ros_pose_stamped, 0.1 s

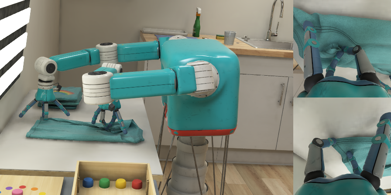R 603 -82 753, 1 -1 -100, -29 96 -1, 39, tips 0 -28 123, 94 0 110, 0 24 122, -93 0 111. L 339 46 776, 0 1 -100, 62 79 0, 0, tips 0 7 121, 83 0 119, 0 -4 118, -75 0 122. Base. Camera 297 1572 1343, -6 -96 -28, -100 4 8
right_pose: {position: {x: 0.6030, y: -0.0820, z: 0.7526}, orientation: {x: -0.147, y: 0.989, z: -0.005, w: 0.003}}
right_gripper: {position: 0.0389}
right_thumb: {thumb_x: 0.0000, thumb_y: -0.0278, thumb_z: 0.1228}
right_index: {index_x: 0.0942, index_y: 0.0000, index_z: 0.1103}
right_middle: {middle_x: 0.0000, middle_y: 0.0245, middle_z: 0.1219}
right_ring: {ring_x: -0.0935, ring_y: 0.0000, ring_z: 0.1106}
left_pose: {position: {x: 0.3392, y: 0.0463, z: 0.7759}, orientation: {x: -0.326, y: -0.945, z: -0.003, w: 0.001}}
left_gripper: {position: 0.0000}
left_thumb: {thumb_x: 0.0000, thumb_y: 0.0069, thumb_z: 0.1213}
left_index: {index_x: 0.0829, index_y: 0.0000, index_z: 0.1189}
left_middle: {middle_x: 0.0000, middle_y: -0.0036, middle_z: 0.1182}
left_ring: {ring_x: -0.0751, ring_y: 0.0000, ring_z: 0.1219}
base: {forward: 0.0000, left: 0.0000, turn_left: 0.000}

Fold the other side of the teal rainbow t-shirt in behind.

right_pose: {position: {x: 0.6028, y: -0.0823, z: 0.7499}, orientation: {x: -0.147, y: 0.989, z: -0.005, w: 0.001}}
right_gripper: {position: 0.0515}
right_thumb: {thumb_x: 0.0000, thumb_y: -0.0308, thumb_z: 0.1239}
right_index: {index_x: 0.0966, index_y: 0.0000, index_z: 0.1083}
right_middle: {middle_x: 0.0000, middle_y: 0.0315, middle_z: 0.1239}
right_ring: {ring_x: -0.0961, ring_y: 0.0000, ring_z: 0.1090}
left_pose: {position: {x: 0.3394, y: 0.0464, z: 0.7757}, orientation: {x: -0.326, y: -0.945, z: -0.002, w: 0.002}}
left_thumb: {thumb_x: 0.0000, thumb_y: -0.0173, thumb_z: 0.1016}
left_index: {index_x: 0.0851, index_y: 0.0000, index_z: 0.1170}
left_middle: {middle_x: 0.0000, middle_y: 0.0247, middle_z: 0.0920}
left_ring: {ring_x: -0.0754, ring_y: 0.0000, ring_z: 0.1219}
